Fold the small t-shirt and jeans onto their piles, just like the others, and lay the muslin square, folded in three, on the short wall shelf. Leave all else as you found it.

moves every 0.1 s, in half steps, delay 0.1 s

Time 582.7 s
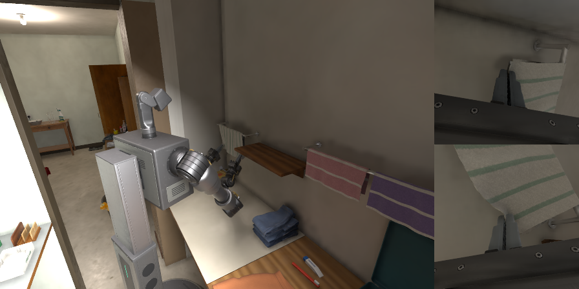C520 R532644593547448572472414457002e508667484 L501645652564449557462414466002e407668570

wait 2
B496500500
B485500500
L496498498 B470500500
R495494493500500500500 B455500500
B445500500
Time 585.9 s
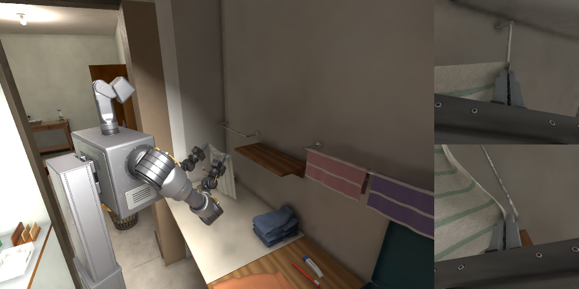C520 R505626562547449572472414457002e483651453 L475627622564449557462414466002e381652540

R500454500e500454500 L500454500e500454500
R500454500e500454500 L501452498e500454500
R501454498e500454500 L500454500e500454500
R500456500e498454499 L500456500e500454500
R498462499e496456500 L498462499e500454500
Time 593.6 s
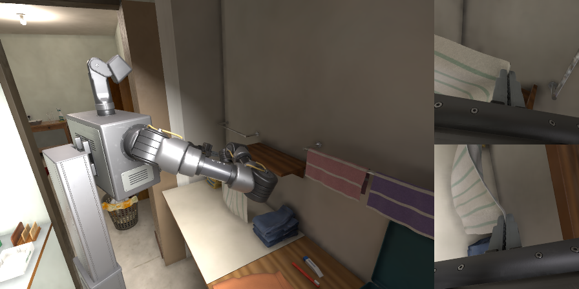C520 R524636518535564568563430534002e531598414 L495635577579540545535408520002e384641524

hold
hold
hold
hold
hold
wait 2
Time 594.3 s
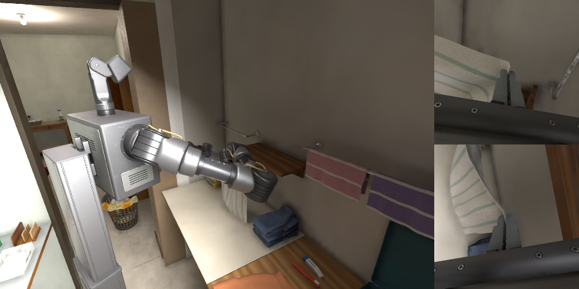C520 R524636518535564568563430534002e531598414 L495635577579540545535408520002e384642524

hold
hold
hold
R494500495499502502500 L491500496499500502500
R487500491 L483502494498500504500
R478502487500502504500 L476504490498502504500
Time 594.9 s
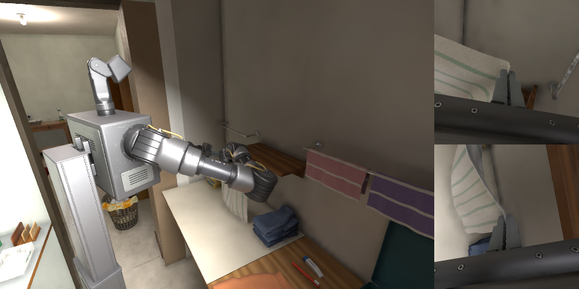C520 R523636517535565568564430533002e531598414 L494636576579541545536409520002e383642524

R472504484499502506500 L470502489498502504500e479510498
R469504482499502506500 L464504487496502504500e475512496
R467504481497502505500 L464506487496502504500
R467506481497502505500 L465508485497502505500
R469506482496502507500 L466508483497500505500
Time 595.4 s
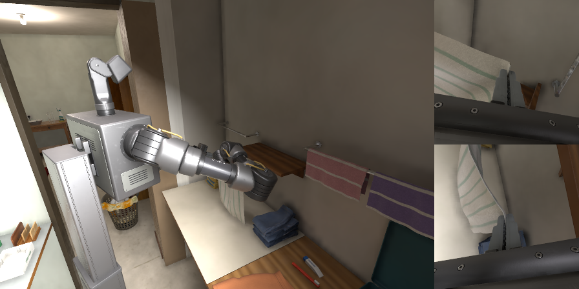C520 R516637513533567567567434533002e531598416 L486637573578545543540411522002e378645522

R470508485496502507500e504486522 L468506484497500505500
R470512485497502505500e506478523 L470510485496500507500
R470516488497502505500e507474521 L471514486498500508500
R470518488495502506500e508474524 L471516486496500507500
R470518488495502506500e507474526 L470520488496502507500
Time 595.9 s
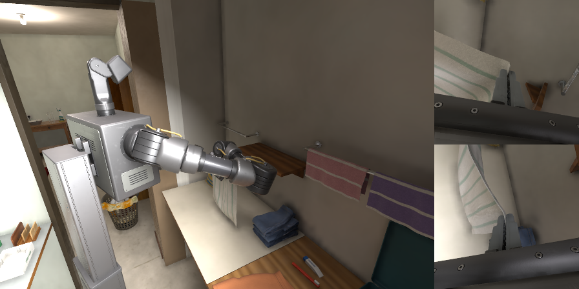C520 R509640509531570564571438533002e533593421 L478640569576550542544414524002e373647520

R471520486495502506500e507476526 L472518488497502505500
R472524484495502506500e505476525 L470524488498500508500
R474524485495502506500e505486521 L471524486498500508500
R473524487495502506500e502488523 L472524484496500507500
R471524486495502506500e502486528 L470526483496500507500
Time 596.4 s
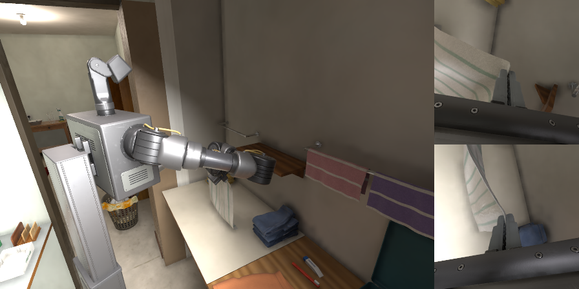C520 R502645505528574561574443535002e533589426 L471645566573556540549417525002e367649516

R470526485495502506500e502480532 L470526483496500507500
R468526484495502506500e500478536 L470530485496502509500
R468528484495502506500e496478540 L469528487496502509500
R468528484492502507500e496482543 L470530485497502510500
R470532485492500507500e490494533 L470532485498500508500
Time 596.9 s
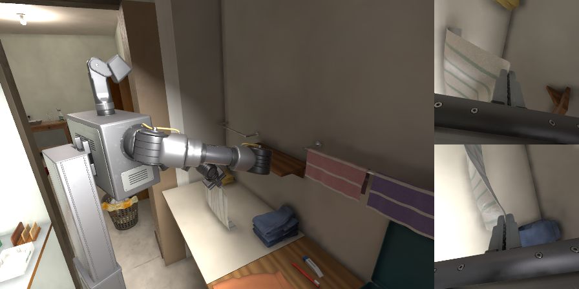C520 R494652502526578557578448536002e533584435 L464652562569561538555421527002e362652512

R470532485492500507500 L468534484496500509500
R470534485493502505500e490504533 L467534486496500509500
R470534485493502505500e488498538 L468532484496500509500
R470536485493502505500e487502536 L470534485496500509500
R470538485490502506500e487516527 L470536485496500509500
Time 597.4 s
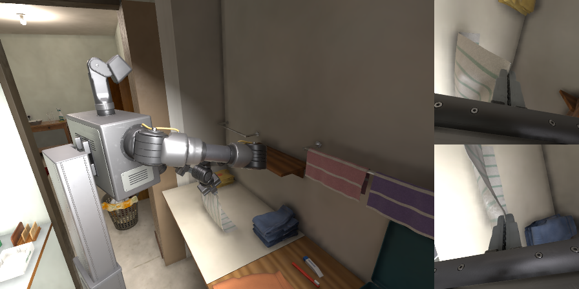C520 R487661498522582552581454538002e530585443 L456660558565568536561426530002e356653508

R470536483492502507500e482524518 L471536486496500509500
R470534483493502505500e485526517 L471536486496500509500
R470534483493502505500e486526515 L471534486495502511500
R470534485493502505500e484526514 L471534486495500511500
R470536485493502505500e486530511 L471536486495500511500
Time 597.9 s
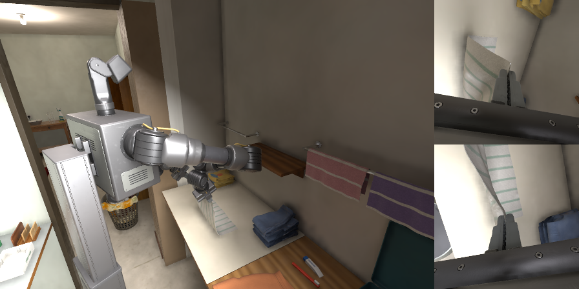C520 R480669494519587546583461539002e526591448 L449669555559574532566433532002e351654504

R470536485495502506500e483528507 L471536486495500511500
R470536485495502506500e482530504 L471538486493500510500
R470538483493502505500 L471538486493500510500
R472536484493502505500 L471536486494500513500
R472536484493502505500 L472536484494500513500
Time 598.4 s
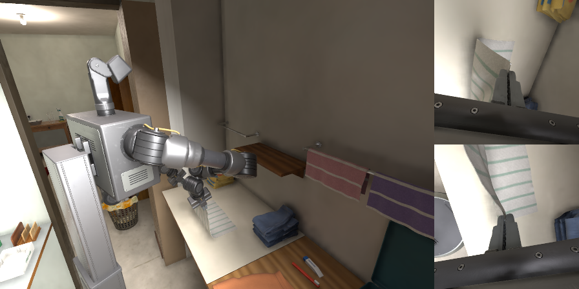C520 R473678490516590541586467540002e522599449 L442678551552580528572440536002e348654499

R473536487495502506500 L474534485495500511500
R470536488495502506500 L474536485495500511500
R470534488495502506500 L472536484495500511500
R470532488493500505500 L471536486495500511500
R471534486494500504500e483534489 L471536486495500511500
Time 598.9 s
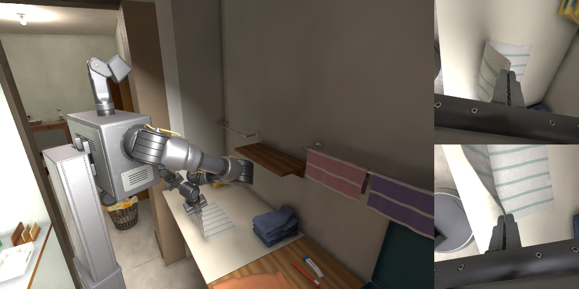C520 R466687487512592536588473540002e518606448 L435687547545586525577449538002e344654497

R471536486494500504500e482536487 L470538485495500511500
R468538484495500506500e483532485 L466538483494500513500
R466538483495500506500 L464538482494500513500
R465538480495500506500 L464538482494500513500
R465540480493500505500 L466540483495500511500
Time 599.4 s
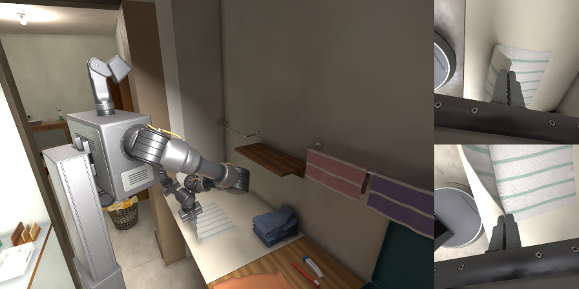C520 R458697483509595531589478541002e513614445 L427696543536591520582459540002e340654495

R466538483493498505500 L467538486495500511500
R468536484 L469536487495500511500
R470530483496498504500 L470532488496500509500
R474528485496500504500 L473530487496500509500
R480522490 L479524489496500507500
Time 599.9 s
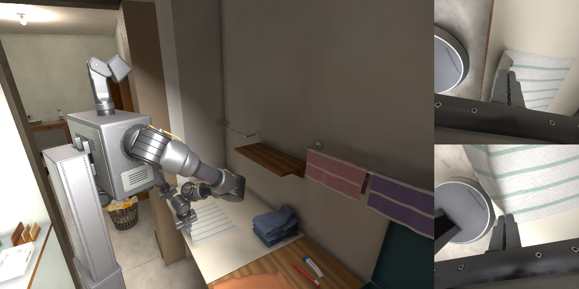C520 R451705479505596527589483543002e509620444 L420705540529594517585467542002e336653494

R486518493496500503500 L485518490497500505500
L491510496
R496504498
hold
hold
hold
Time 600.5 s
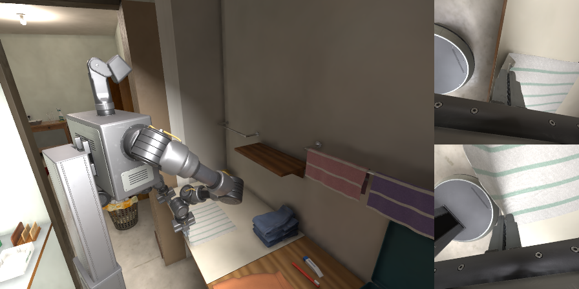C520 R449708478504597525589485543002e508622443 L418707539527595516585469542002e335653494

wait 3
R505496503 L505496503
R511492505 L511490505499500502500
R516488508497502501500 L518484509498500504500
R520484510e512482513 L521482511496500503500
R521484511 L524480514496500503500
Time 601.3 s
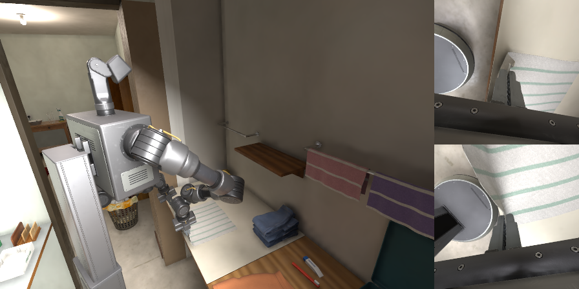C520 R451706479504597525589486543002e509620444 L420705540526595515586470542002e340654494

R524484510497500501500 L525478512496500504500
R527484509496500500500 L527478513
R528484512496500500500 L530482512496500504500
R527490513496500500500 L530486515
R527494513 L530490512497500505500
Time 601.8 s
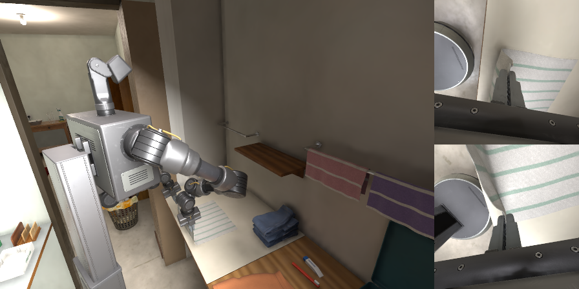C520 R457702482504597522589487543002e513615446 L426700543523597512586474543002e351654495

R528498512497500501500 L529496514
R527500513496500503500 L530500512498500504500
R529504514 L530504512496500503500
R530508517497500501500 L530506515498500504500
R529512514497500501500 L531510518498500504500
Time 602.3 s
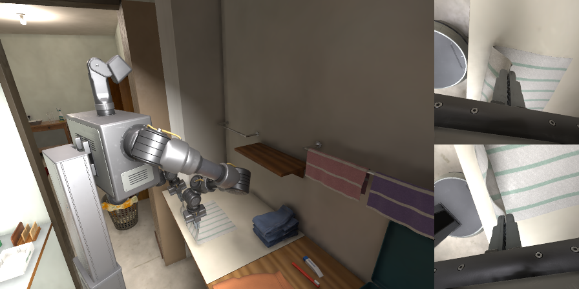C520 R464702485503598520590489543002e516612444 L434700547520598510587478544002e358653501

R528512516497500501500 L531512518498500504500
R527512513497500501500e506488501 L532514516498500504500
R527514513497500501500 L530514515498500504500
R527514513497500501500 L527514513498500504500
R525516512497500501500 L522514513498500504500
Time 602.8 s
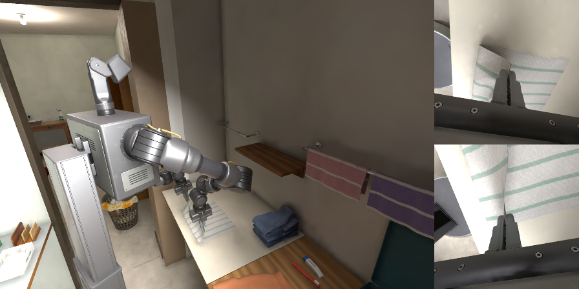C520 R471705489502598517590490543002e517610444 L441703551517598508588481544002e366651508

R522516509497500501500 L521518511498500504500
R519520507497500501500 L520522510498500504500
R517524506496500503500 L518526509498500504500
R516528508 L516530508498500504500
R516530508497500501500 L516532508497500505500
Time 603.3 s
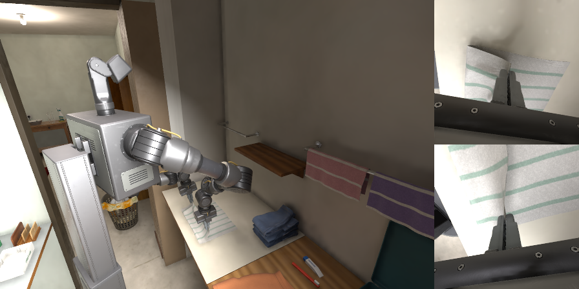C520 R476710491501599515590493544002e516611444 L446709554514599507588485544002e372649513

R514532507497498501500 L517534506e525490526
R513530506497500501500 L515532505498500504500
R511528505497500501500 L511530505498500504500
R509520504497500501500 L507522504
R507514504 L505516503499500502500
